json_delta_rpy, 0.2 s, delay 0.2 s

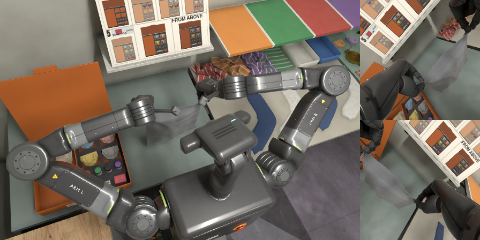R 373 -115 1093, 0 0 -100, 98 21 0, 0, tips 11 42 124, 18 51 125, 6 45 62, -10 43 56, -22 42 51. L 372 100 1091, 0 0 -100, -96 29 0, 0, tips 15 -39 122, 17 -54 124, 7 -45 63, -10 -43 56, -22 -42 51. Base. Camera -114 215 1901, 46 -23 -86, -34 -94 7

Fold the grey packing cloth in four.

{"right": {"position": {"x": -1.6, "y": -0.9, "z": -14.3}, "rotation": {"roll": 0.2, "pitch": 0.0, "yaw": -1.1}}, "left": {"position": {"x": -1.2, "y": 1.0, "z": -17.9}, "rotation": {"roll": 0.0, "pitch": 0.0, "yaw": 1.1}}}
